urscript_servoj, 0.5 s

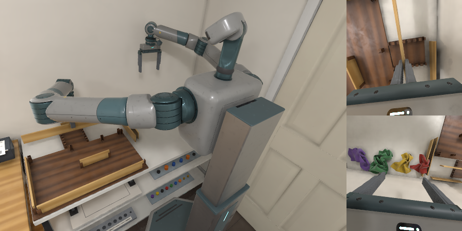R joints 99 16 -85 68 -85 100 -127, 718 -80 372, 0 0 -100, 0 100 0, 128. L joints 77 51 -89 74 84 -78 -66, 679 453 103, 1 1 -100, 100 0 1, 7. Torso joints 798. Base. Camera -352 576 855, 63 -55 -56, -59 -80 12
servoj([1.7288, 0.2775, -1.4873, 1.1843, -1.4787, 1.7434, -2.2202]) # right
rq_move(0) # right
servoj([1.3356, 0.8906, -1.5534, 1.2968, 1.4579, -1.3651, -1.1508]) # left
rq_move(240) # left
set_torso([0.798])
set_base([0.000, 0.000, 0.0000])

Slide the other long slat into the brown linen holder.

servoj([1.7281, 0.2769, -1.4879, 1.1813, -1.4795, 1.7430, -2.2227]) # right
servoj([1.2924, 1.0483, -1.5518, 1.5969, 1.4197, -1.3532, -1.0049]) # left
rq_move(255) # left
set_base([0.000, 0.000, 0.0003])
